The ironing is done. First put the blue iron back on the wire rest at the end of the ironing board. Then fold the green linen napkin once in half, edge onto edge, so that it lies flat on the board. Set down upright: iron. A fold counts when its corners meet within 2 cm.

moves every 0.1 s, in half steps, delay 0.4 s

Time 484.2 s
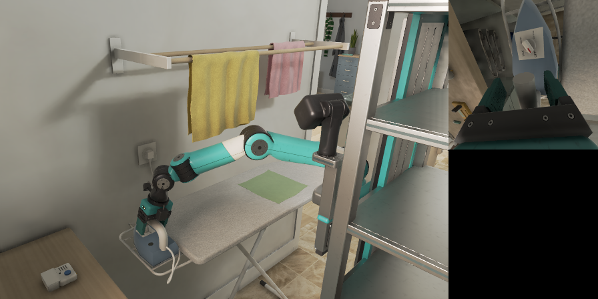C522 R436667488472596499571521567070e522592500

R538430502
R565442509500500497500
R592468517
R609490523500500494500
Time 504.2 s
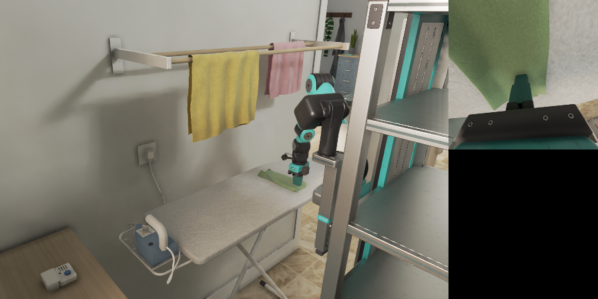C522 R587685606500600500573500569000e592561580

R500468500500500500540
R500446500500500500540
R501430501500498500530
R504414501500496500500
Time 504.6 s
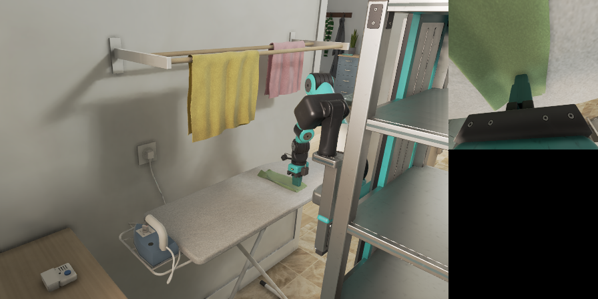C522 R586685605500600500575500567000e591561580

R507406502500494500500
R507408502500494500500
R504420501500494500500
R504440501
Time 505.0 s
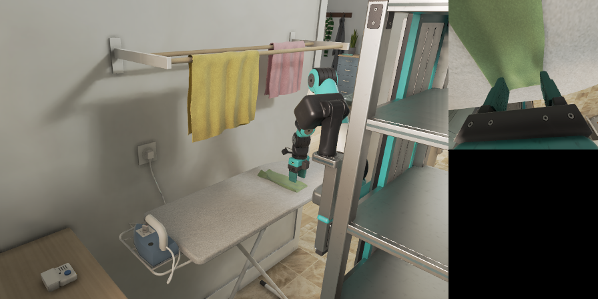C522 R586677605500600500574500567058e592553573

R503460500
R501482501499498499500
hold
R500500500
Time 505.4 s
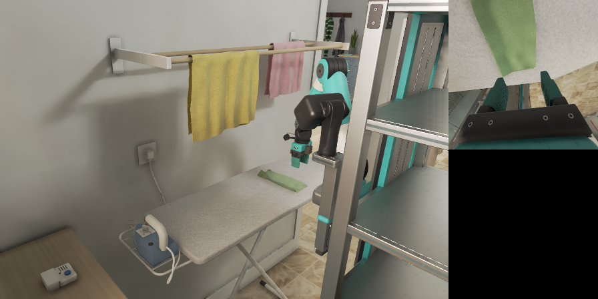C522 R587656605500600500571500570060e596543560

hold
R499500501500500500460
R490508510500492500460
R478516524500484500460
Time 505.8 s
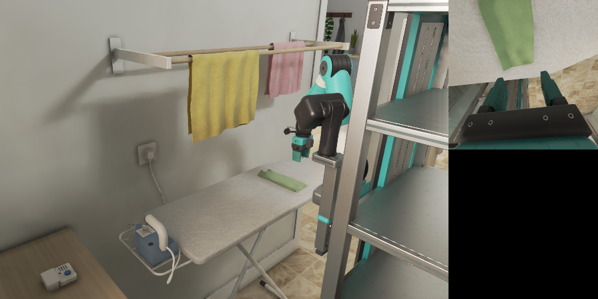C522 R587651605500600500570500571060e597541556

R464528541501472501461
R451536553501462501500
R443544561501454499500
R440544564501452499500
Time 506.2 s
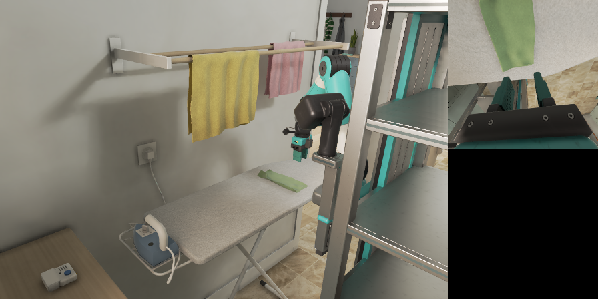C522 R586652606500600500568500573028e596541557

R437546570503450500500
R438546568503452500500
R440544564503454500500
R447540557503458500500
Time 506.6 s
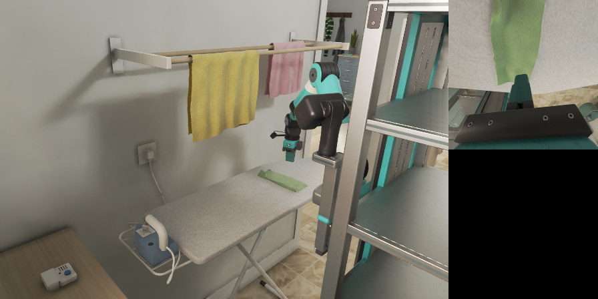C522 R578658616500600500549499587000e591548567

R461528543503468500500
R473520529501480501500
R487508515501490501500
hold
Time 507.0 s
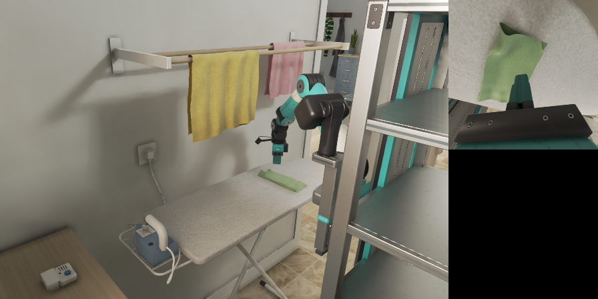C522 R565668629501600502517498599000e582561578

hold
hold
R500514500
R500530500
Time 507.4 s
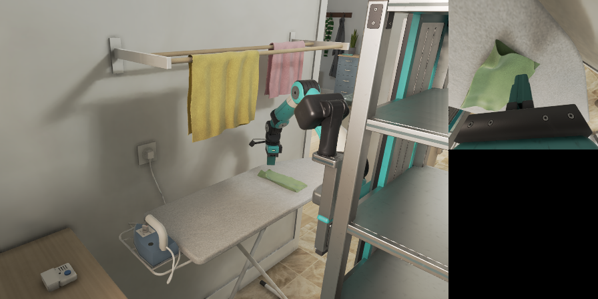C522 R559672636500600502499498600000e579568582

R500546500
R500550500
R500546500
R500532500
R501516501
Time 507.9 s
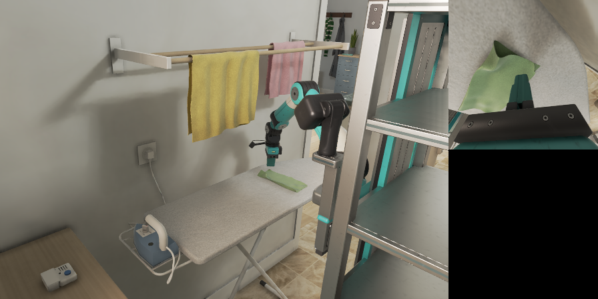C522 R559675636500600503500497600000e578570584

R500506503
R500502506
R500502506
hold
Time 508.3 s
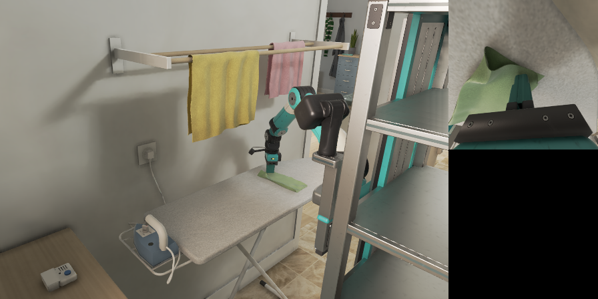C522 R558683636500600503500497600000e577576587

R500504503
hold
hold
hold
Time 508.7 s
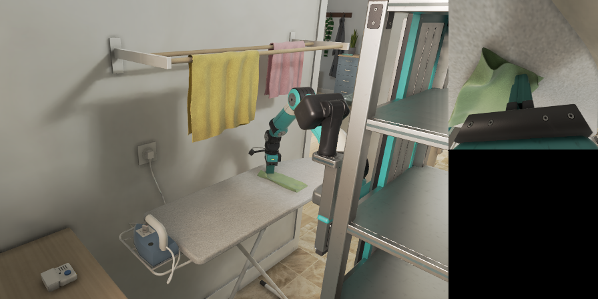C522 R558685637500600503500497600000e577576587

R500504514500500500540
R501504527500500500540
R501504535500500500540
R501504533500500500540
R501504530500500500529
R501504521
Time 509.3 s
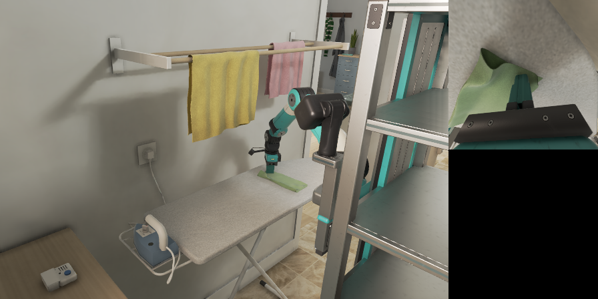C522 R558685638500600503500497600006e577577588

hold
R500502506
R500490503
R501476501
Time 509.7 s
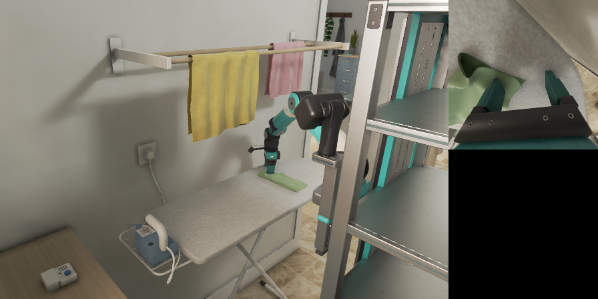C522 R559684645500600503500497600074e578581590

R503456494
R506446486
R510444473
R516452465
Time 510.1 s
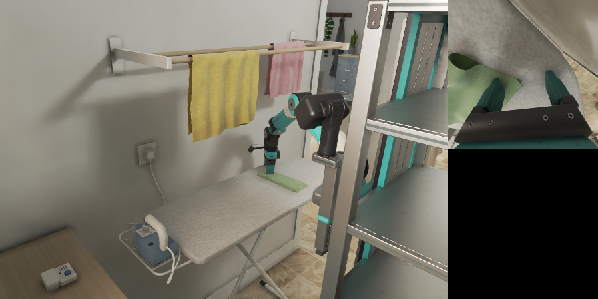C522 R558684647500600502500498600075e578582591

R516464468
R512476475
hold
R501496496
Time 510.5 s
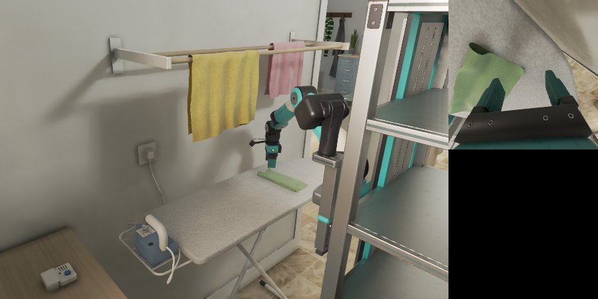C522 R560674644500600503500497600075e580574586

hold
hold
R507494487500508500519
R516488473500516500500
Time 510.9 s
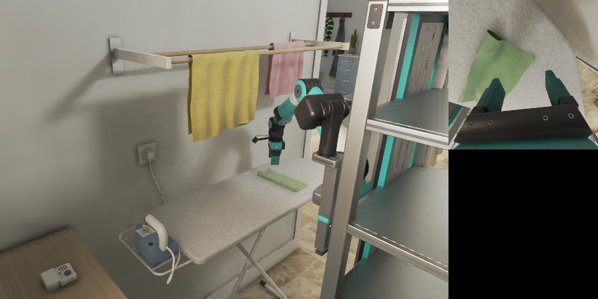C522 R562669639500600503500497600075e581567582

R529478455499528499500
R539470440497538500500
R546462427499544501500
R549462424499546501500
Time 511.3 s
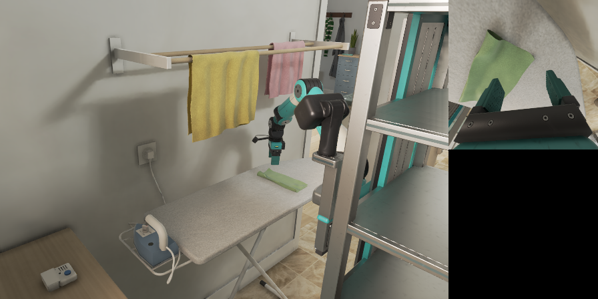C522 R562669639500600503500497600077e582566582

R552462422497550500500
R551462423497550500500
R548462426497548500500
R543466433497542500500
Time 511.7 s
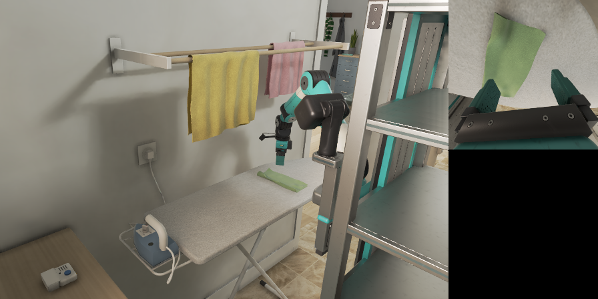C522 R569663629500600502522498598094e586556574

R532476450497532500500
R522484465497522500500
R510492482
R504496493500504500500
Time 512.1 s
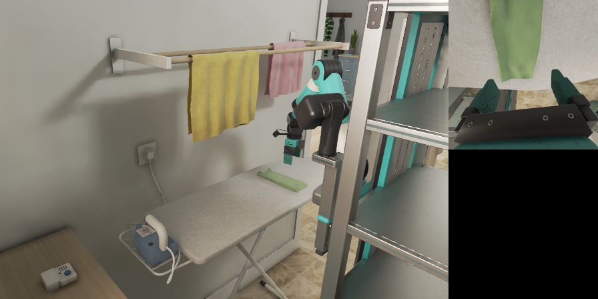C522 R581655611500600501557499582094e593545562

hold
hold
hold
hold
